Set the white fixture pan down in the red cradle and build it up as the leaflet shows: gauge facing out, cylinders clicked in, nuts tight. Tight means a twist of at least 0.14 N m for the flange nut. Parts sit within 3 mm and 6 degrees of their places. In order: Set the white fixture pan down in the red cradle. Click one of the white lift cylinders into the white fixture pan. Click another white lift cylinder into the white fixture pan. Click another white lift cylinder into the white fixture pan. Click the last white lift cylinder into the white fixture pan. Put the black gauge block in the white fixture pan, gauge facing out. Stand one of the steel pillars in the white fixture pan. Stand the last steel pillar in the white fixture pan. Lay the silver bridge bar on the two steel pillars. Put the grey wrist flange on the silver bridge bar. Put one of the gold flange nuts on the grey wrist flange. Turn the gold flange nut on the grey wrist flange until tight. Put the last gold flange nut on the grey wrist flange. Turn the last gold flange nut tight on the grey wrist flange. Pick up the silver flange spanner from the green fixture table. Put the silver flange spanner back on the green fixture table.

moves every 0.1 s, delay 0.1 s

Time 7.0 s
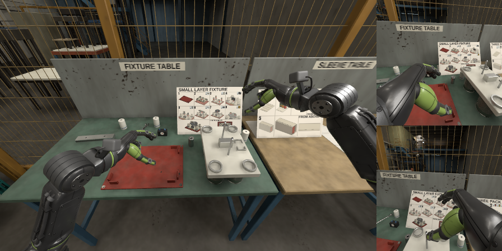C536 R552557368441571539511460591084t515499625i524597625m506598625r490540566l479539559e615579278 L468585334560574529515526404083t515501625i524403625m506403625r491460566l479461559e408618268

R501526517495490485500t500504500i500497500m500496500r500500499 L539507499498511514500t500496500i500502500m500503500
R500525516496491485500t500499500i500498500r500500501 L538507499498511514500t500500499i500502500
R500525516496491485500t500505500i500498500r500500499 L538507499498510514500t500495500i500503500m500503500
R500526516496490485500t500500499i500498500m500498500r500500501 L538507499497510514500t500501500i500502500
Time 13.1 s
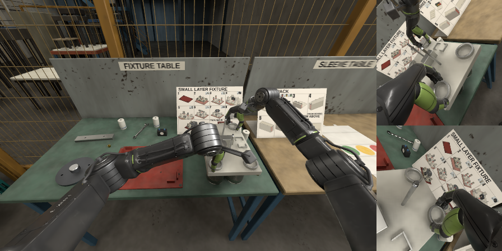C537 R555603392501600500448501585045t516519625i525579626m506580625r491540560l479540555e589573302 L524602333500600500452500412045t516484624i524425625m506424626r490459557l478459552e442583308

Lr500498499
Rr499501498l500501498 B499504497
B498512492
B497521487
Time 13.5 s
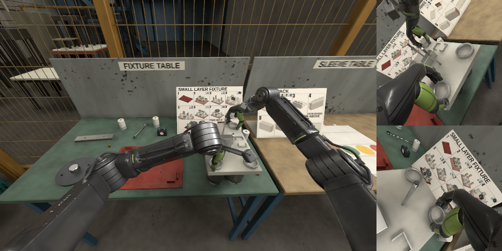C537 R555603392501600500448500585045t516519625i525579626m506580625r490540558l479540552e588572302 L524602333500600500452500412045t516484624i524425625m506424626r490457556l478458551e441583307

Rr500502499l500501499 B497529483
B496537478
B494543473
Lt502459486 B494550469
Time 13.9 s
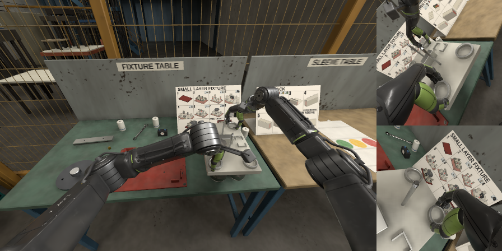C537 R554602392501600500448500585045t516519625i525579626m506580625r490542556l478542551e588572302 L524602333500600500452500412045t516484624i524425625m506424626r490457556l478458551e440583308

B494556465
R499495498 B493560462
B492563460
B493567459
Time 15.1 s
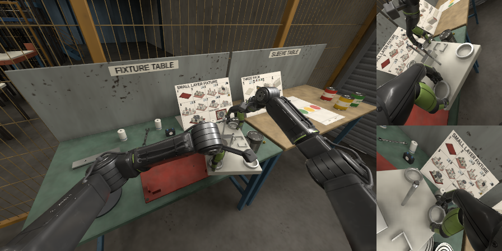C537 R556603392501600500448500585045t516519625i525579626m506580625r490542556l478542551e590572302 L525602334500600500452500412045t515484624i524425625m505424626r490457556l478458551e442583308

B495543473
Lt501459486 B496536478
B496528483
B497520487
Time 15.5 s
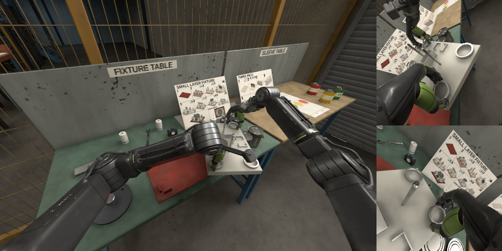C537 R556602392501600500448500585045t516519625i525579626m506580625r490543556l478542551e590572302 L525602334501600500452500412045t515484624i524425625m505424626r490457556l478458551e443583308

B498511492
hold
hold
hold
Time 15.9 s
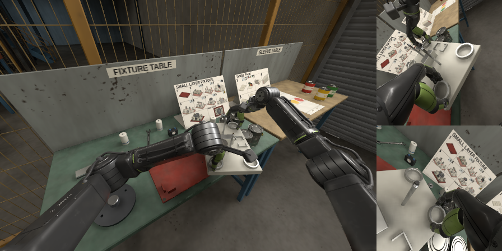C537 R556602392501600500448500586045t516519625i525579626m506580625r490543556l478542551e590572302 L525602334501600500453500412045t515484624i523425625m505423626r490457556l478458551e443583308

hold
hold
hold
hold
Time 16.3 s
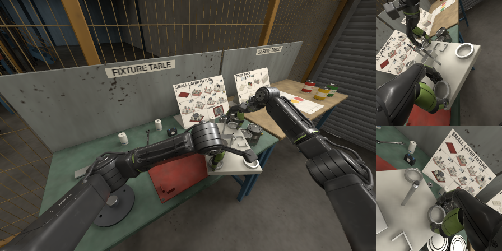C537 R555603392501600500448500586045t516519625i525579626m506580625r490543556l478542551e589572302 L524602333500600500453500412045t515484624i523425625m505423626r490457556l478458551e441583308

hold
hold
R497496496500504500500 L489497501500504500500
R493497494500508500500 L477498504500508500500
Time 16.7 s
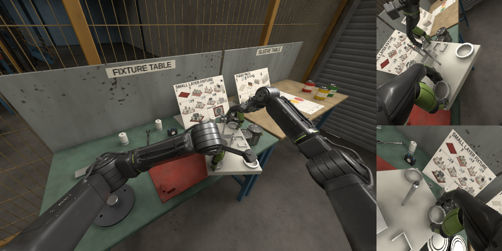C537 R555603392501600500448500585045t516519625i525579626m506580625r490543556l478542551e589572302 L524602333500600500453500412045t515484624i523425625m505423626r490457556l478458551e442583308

R489499493501511500500 L467500507500511500500
R488500492501513500500 L462501509500514500500
R489502490500514500500 L460503511500515500500
R489503490500514500500 L462504512500515500500
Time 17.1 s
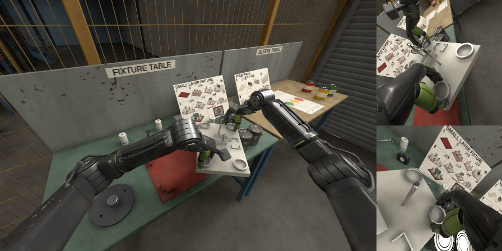C537 R552604390501600500463500593045t515519625i525579626m506580625r490543556l478542551e591575300 L512603337500600500439500420045t515484624i523425625m505424626r490457556l478458551e428585305

R489505489501515500500 L463505513499516500500
R488505488501515500500 L463506513499516500500
R486506488500514500500 L463507514500515500500
R485506488500514500500 L463508514500515500500
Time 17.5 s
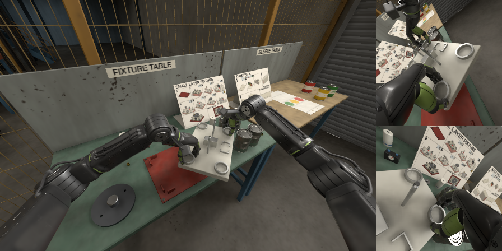C537 R547608386500600500485500599045t515519625i525578626m506580625r490543556l478542551e592579299 L496607343500600500423500437045t515484624i523425625m505423626r490457556l478458551e412586300

R485507487500515499500 L464509515500515500500
R485508486500515499500 L465509516499515500500
R484509486501514500500 L467510516499516500500
R484510486500514500500 L468510516500516500500
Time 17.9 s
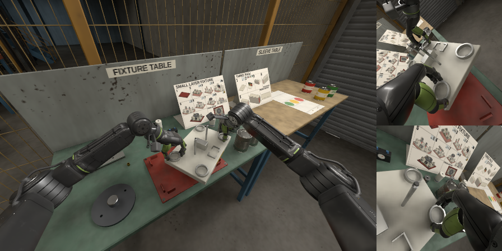C537 R541613381500600500508500600045t515519625i525578626m506580625r490543556l478542551e588583299 L482612351501600500410501455045t515484624i523425625m505423626r490457556l478458551e404586295

R483511485500515499500 L469511517500515501500
R482510485500515499500 L470511517500515501500
R481511485500514499500e481507505 L471511517499515501500
R482511485500513499500e480507504 L473511516499515501500
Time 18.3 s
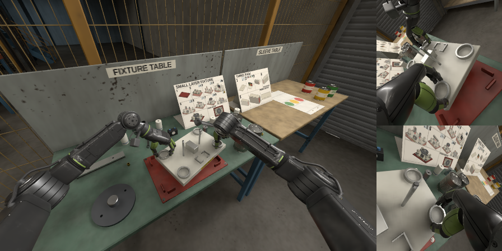C537 R533619375500600500530499595045t515519625i525578626m506580625r490543556l478542551e582588300 L469618359501600500403501477045t515484624i523425625m505423626r490457556l478458551e404586295

R485508487500511500500e482507503 L479508512500512501500
R490505490500509500500e485505502 L485504508500509501500
R496501494e491502502 L492501503
Re496499502 L497497499500502501500t500459486
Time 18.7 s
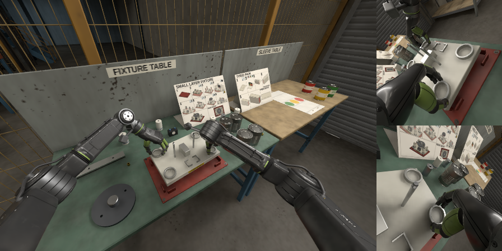C537 R525624370500600501546499589045t515519625i525578626m506580625r490543556l478542551e575591301 L460624365502600500400502494045t515484624i523425625m505423626r490457556l478458551e408584298

L500496497
hold
R504497498
R506499493500501499500 L501499495500502502500
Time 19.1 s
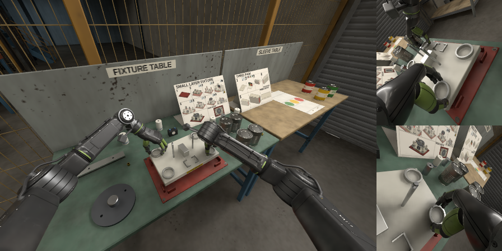C537 R525625369500600501547499588045t515519625i525578626m506580625r490543556l478542551e574591301 L459624366501600500400502495045t515484624i523425625m505423626r490457556l478458551e408584298

R508502489500502499500 L502502493500504503500
R508505489 L501505493
R507506492 L501506494
R506506496 L500507495
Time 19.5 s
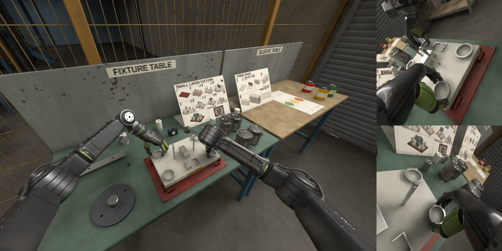C537 R526627366500600501549499587045t516519625i525578626m506579625r490543556l478542551e576593300 L460626365500600501400500498045t515483624i523424626m505423626r490457556l478458551e408585298

R505505498 L498506497
R504502499 L498503498
L497500498500501502500
hold
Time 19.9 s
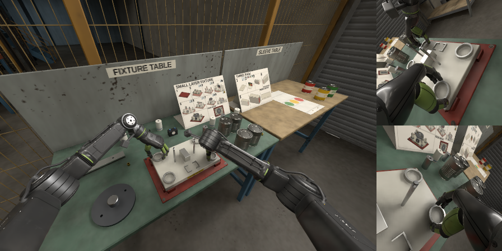C537 R526630366500600501549500587045t516519625i525578626m506579625r490543556l478542551e576595299 L460629364500600501400500499045t515483624i523424626m505423626r490457556l478458551e408587298

R504496499500500499500
R504497499
R504499499 L498500498
R504502499 L498503498
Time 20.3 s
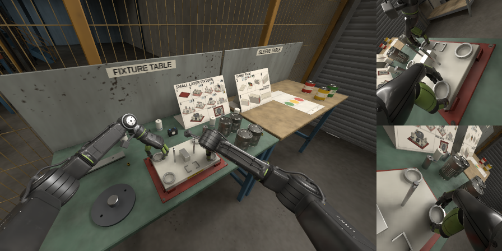C537 R526631366500600500549500587045t516519625i525578626m506579625r490543556l478542551e576595298 L460630364500600501400500499045t515483624i523424626m505423626r490457556l478458551e409587297

R504504499 L497504498
R504503499 L497504498
R504500498
hold
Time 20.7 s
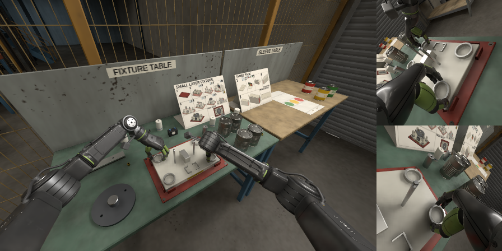C537 R526633366500600501549499587045t516519625i525578626m506579625r490543556l478542551e576596298 L460632364500600501400500499045t515483624i523424626m505423626r490457556l478458551e409588298

R504500499
hold
R504502499t500533490i497481496m501487497 L497503498t499469491i499518496m501518494
Rt500512498i499494499m500495499 Lt499489498i500506499m501506498
Rt500499500i500501500m500501500 Lt500501500i500499500m500499500
Rt500497500i500503500m499503500 L498503498t500503500i499497500m499498500
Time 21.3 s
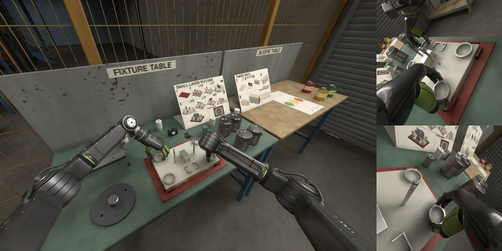C537 R526633367500600501549499587046t516518625i525578626m507580625r490543556l478542551e576596299 L460632365500600501400500499046t515484624i524424626m505422625r490457556l478458551e409588298

Rt500496500i500505500m500505500 Lt499505500i499496500m499496500
R502502498499500499500t499486499i500513500m500512500r500498503l500498504 Lt499514500i499488500m500488500r500502504l500502504
Rt498487499i499507500m500507500r500497504l500499503 Lt500510500i500487500m501487500r500501503l500501503
Rt498488499i499502500m500502500r500498506l501498506 Lt500505499i500488499m502488499r500502507l501502506
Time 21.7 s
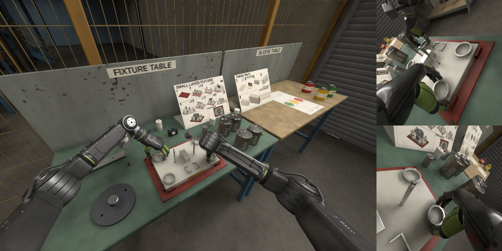C537 R527633367501600501549499587059t517512625i525585626m506586625r490543557l478541552e576596299 L459632365500600501400500499058t515490624i523418626m505417625r490457557l478459552e409587298

R500499498l500500503 L501501497t500499500i500493499r500500504
R501488498t499498500m500498500l500500503 L501490497i500501500m502495500r500500504l500500503
R500475498t500508501i499498500m500498500r500500503l500499503e501488507 L501477498i500506500m501498500r500500502l500500502
R500470499t501519500i499494500m500494499r500500501l501499500 L501471498m500506501r500500502
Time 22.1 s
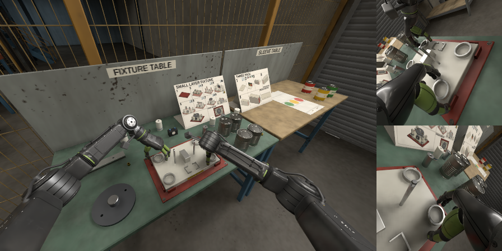C537 R527631366501600500549499587073t515500624i524588626m506588625r490540563l478540557e576596299 L459630365499600501400499500074t515495624i523406625m507405625r490459563l479461557e409587298

R500473499t500504500i500500499m501500500r500500503l501499502 L501473498m499508501
R500483499i500502500 L501484499r500501501l501500501
Rm500503501 Lr500501501
Ri500501500
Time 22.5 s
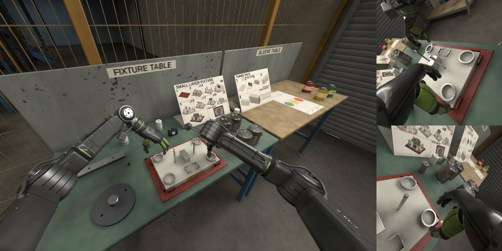C537 R527621366501600500549499587063t515509624i523586625m507586625r490540566l479539559e576591302 L459620365499600501400499500068t515494624i523412625m506412626r490459565l479461559e408583300

R501499499
hold
hold
R501499499 L501499498
R502499499 L502499498
